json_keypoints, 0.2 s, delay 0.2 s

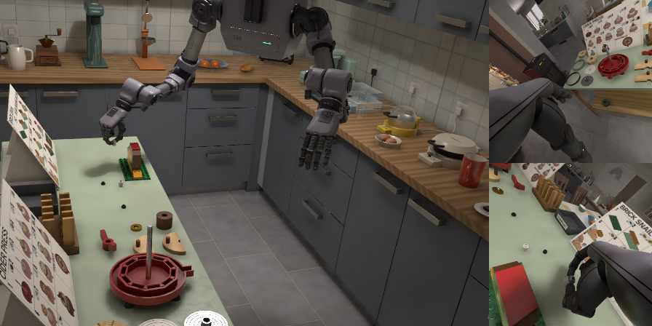R 410 -394 948, 0 -1 -100, 97 -24 1, 3, tips 15 32 108, 22 57 109, 5 44 64, -12 41 57, -27 39 52. L 593 425 1179, 0 0 -100, -100 0 0, 96, tips 15 12 123, 26 -105 124, 5 -106 125, -16 -106 122, -40 -102 103. Base. Camera 1920 757 1730, -85 -34 -40, -41 91 10
{"right": {"points": [409.9, -393.5, 1067.8, 399.2, -391.6, 947.7, 421.8, -397.2, 947.9], "thumb": [14.7, 32.1, 107.7], "index": [21.8, 56.9, 109.1], "middle": [5.0, 43.8, 63.8], "ring": [-11.6, 41.2, 57.2], "little": [-27.4, 38.6, 52.4]}, "left": {"points": [592.8, 424.9, 1298.7, 534.7, 424.7, 1178.7, 650.7, 424.7, 1178.7], "thumb": [15.0, 12.0, 123.1], "index": [25.9, -105.4, 124.4], "middle": [5.0, -106.2, 125.3], "ring": [-16.1, -106.3, 121.7], "little": [-39.7, -102.0, 103.2]}, "base": [0.0, 0.0, 0.000]}

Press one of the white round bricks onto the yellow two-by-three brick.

{"right": {"points": [322.9, -377.5, 1063.4, 313.2, -375.4, 943.4, 332.6, -380.2, 943.4], "thumb": [16.5, 39.2, 104.8], "index": [21.8, 50.2, 105.7], "middle": [5.0, 44.8, 62.7], "ring": [-11.6, 42.1, 55.6], "little": [-27.4, 39.5, 50.9]}, "left": {"points": [592.7, 424.6, 1298.7, 534.7, 424.6, 1178.7, 650.7, 424.6, 1178.7], "thumb": [15.0, 11.9, 123.1]}, "base": [0.0, 0.1, 0.000]}
